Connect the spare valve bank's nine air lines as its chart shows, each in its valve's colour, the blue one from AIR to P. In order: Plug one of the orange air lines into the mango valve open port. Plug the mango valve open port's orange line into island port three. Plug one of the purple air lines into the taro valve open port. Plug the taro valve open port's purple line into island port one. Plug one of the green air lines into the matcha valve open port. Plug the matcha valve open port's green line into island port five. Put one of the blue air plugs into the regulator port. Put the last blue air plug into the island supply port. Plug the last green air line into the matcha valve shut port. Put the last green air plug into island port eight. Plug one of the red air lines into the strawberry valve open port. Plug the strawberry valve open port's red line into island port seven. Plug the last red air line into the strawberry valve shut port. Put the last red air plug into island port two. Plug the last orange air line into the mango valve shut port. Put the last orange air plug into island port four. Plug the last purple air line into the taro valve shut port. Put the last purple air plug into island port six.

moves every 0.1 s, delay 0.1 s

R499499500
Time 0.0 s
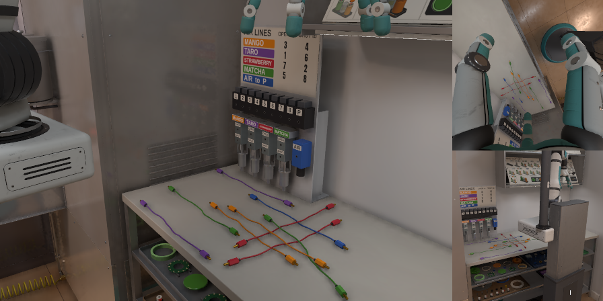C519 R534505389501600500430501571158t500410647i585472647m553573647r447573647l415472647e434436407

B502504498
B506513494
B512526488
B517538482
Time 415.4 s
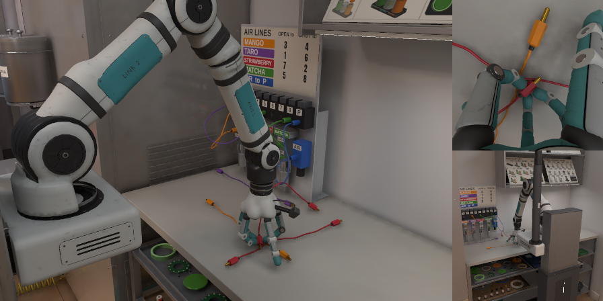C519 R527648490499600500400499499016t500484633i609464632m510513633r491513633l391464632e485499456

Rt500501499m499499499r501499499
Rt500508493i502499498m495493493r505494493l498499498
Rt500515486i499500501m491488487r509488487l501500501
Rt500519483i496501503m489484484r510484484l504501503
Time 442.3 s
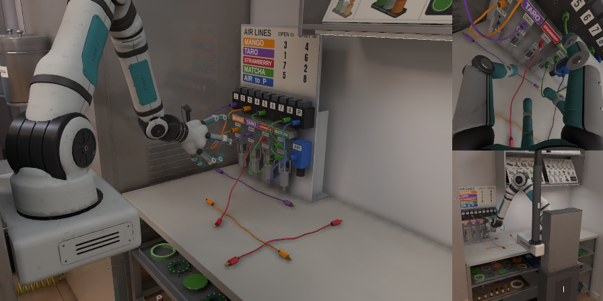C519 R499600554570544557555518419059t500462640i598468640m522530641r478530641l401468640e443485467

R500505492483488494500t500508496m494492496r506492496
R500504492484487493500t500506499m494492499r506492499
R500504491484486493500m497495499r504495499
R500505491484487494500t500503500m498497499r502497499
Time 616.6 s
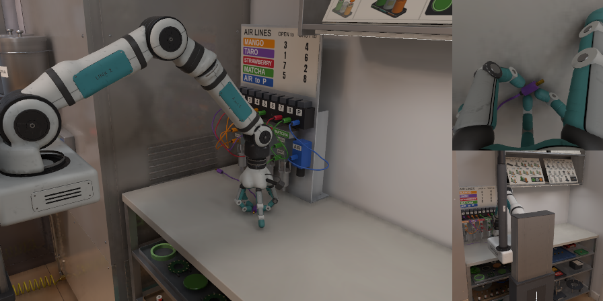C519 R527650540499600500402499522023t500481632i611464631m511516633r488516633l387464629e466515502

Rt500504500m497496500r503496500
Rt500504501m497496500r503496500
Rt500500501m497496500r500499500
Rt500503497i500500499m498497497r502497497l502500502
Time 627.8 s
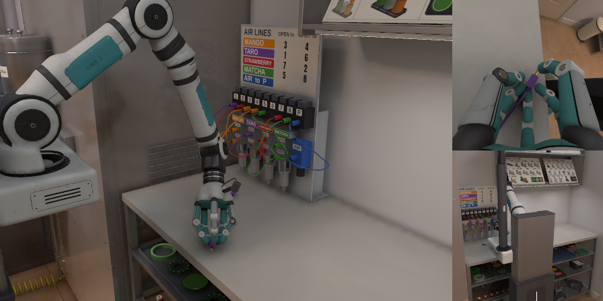C519 R497642484503575434404520520021t500482647i537488648m512516648r490514647l488497647e458503501

Ri492503501m495494499l500499500
Ri492503501m494494499l501499500
Ri492503501m494494499l502500499
Ri491503500m493493498l504502498
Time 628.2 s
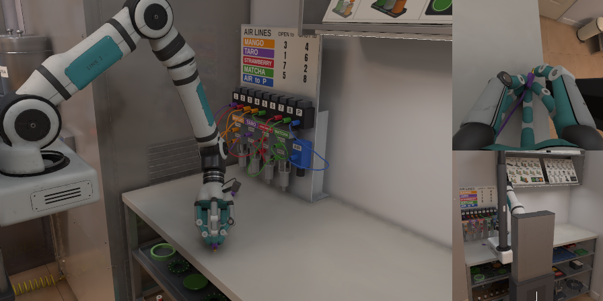C519 R497642484503575434404520520014t500486647i529491650m508511649r490514647l487495647e458503501

Ri489504498m491490494l506504497
Ri487504496m490489492l508505496
Ri487504495m493493494l510507494
hold
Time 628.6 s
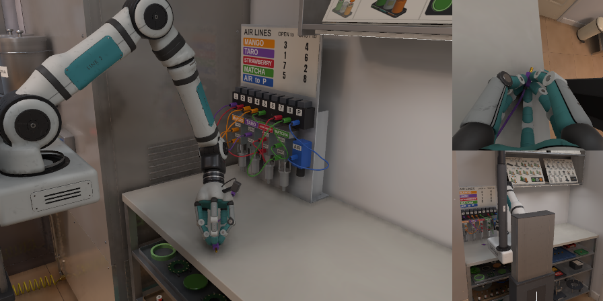C519 R497642484503575434404520520012t500485647i517495649m506508649r490514647l486494648e458503501

hold
Rt500507500i489504495m498496497r505493499l511504495
Ri488504495m498496496r506492498l513503495
Rm497495496r506492498
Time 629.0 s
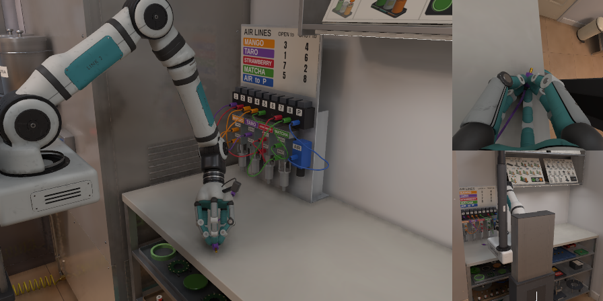C519 R497642484503575434404520520011t500487647i511497647m507510649r491513647l486496648e458503501

Rt500506498i491502496m496494496r506490496l511504495
Rt500506497i491502495m497495497r507488494l511505494
Rt500507496
Rt500510494r506489494
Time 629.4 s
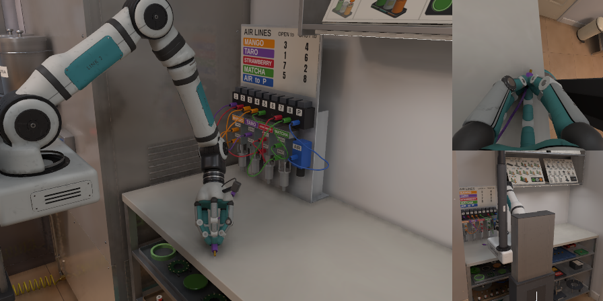C519 R497642484503575434404520520009t500489649i509497647m507510649r493511649l488496649e458503501

hold
hold
R499492501499496500500
R498484504499492500500
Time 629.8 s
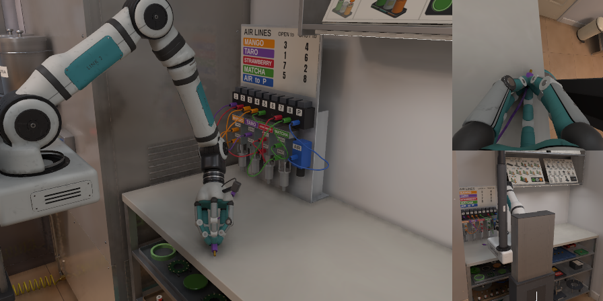C519 R497642484503575434404520519008t500490648i509498647m507511649r493511649l488497648e457502501

R497475508499487499500
R497468510498484498500
R497465511498482498500
R498465510498482498500
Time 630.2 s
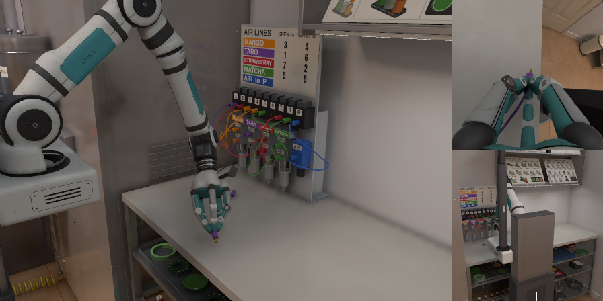C519 R496632488516574434402522502008t500490648i509498647m507511649r493511649l488497648e450495501

R498464510498482497500
R497464511498482496500
R497464511498482496500
R498463510498483496500
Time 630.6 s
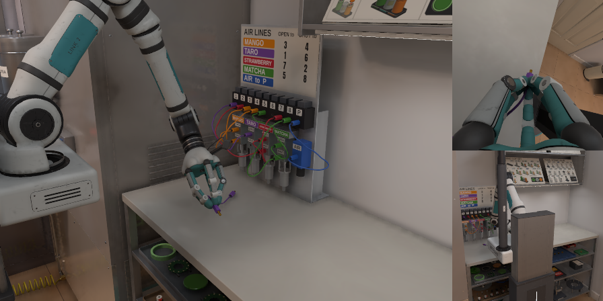C519 R496616493537571440407526474008t500490648i509498647m507511649r493511649l488497648e436483497

R498462510498483495500
R497462510499483494500
R497462510499483494500
R497462511499483493500
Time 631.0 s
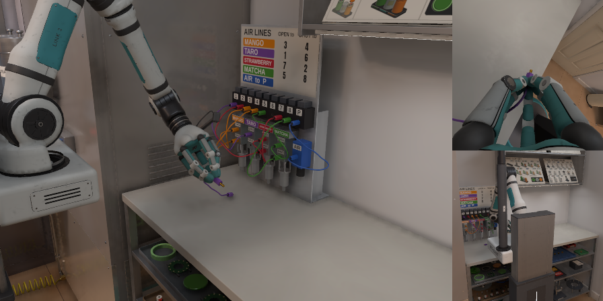C519 R495600499557566450419532450008t500490648i509498647m507511649r493511649l488497648e422474487

R498461511499483492500
R498460511499484492500
R498459511499484491500
R498459511499484491500
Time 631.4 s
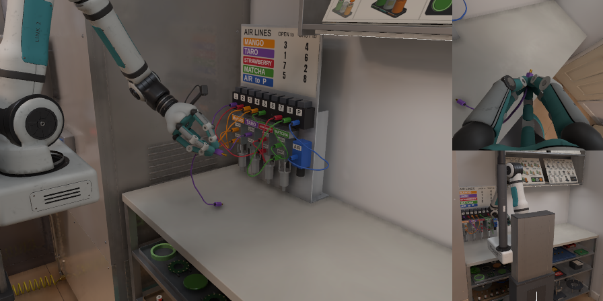C519 R495582505574558466439539431008t500490648i509498647m507511649r493511649l488497648e408468474

R498460512499485490500
R498463514498485490500
R499473518495485491500
R501485522492486493500
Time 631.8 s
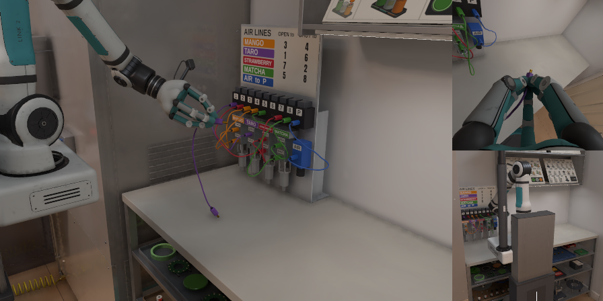C519 R494565511588545485463544418008t500490648i509498647m507511649r493511649l488497648e397467460

R502500525490486496500
R502512527488487498500
R502521529487487499500
R502525530487487500500
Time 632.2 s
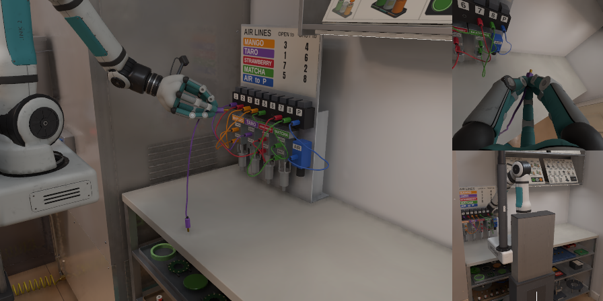C519 R494563522593538498484533407008t500490648i509498647m507511649r493511649l488497648e400467464

R502527531487487500500
R502528531487487500500
R502529532487487499500
R502530533487487499500
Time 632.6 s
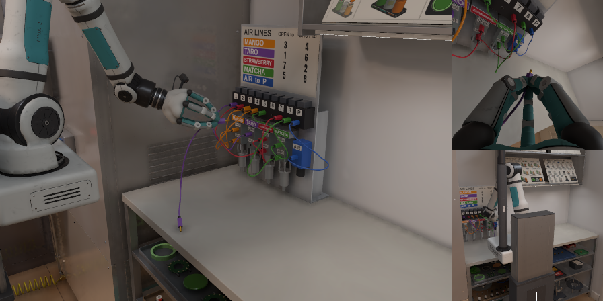C519 R495575537592538508503513401008t500490648i509498647m507511649r493511649l488497648e408469480

R502531535488486499500
R503531536489486499500
R503532537490486498500
R502533538490485498500
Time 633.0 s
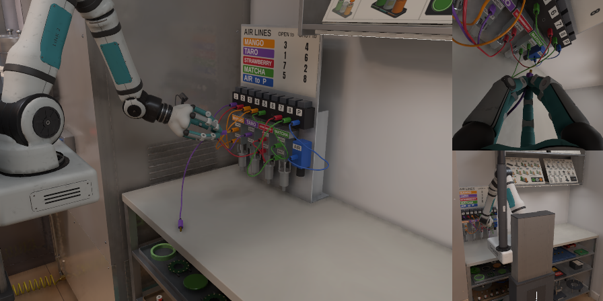C519 R496589553591538518523493403008t500490648i509498647m507511649r493511649l488497648e417476497

R502533538490485498500
R504532538492486497500
R509529538495488496500
R516524538497490496500
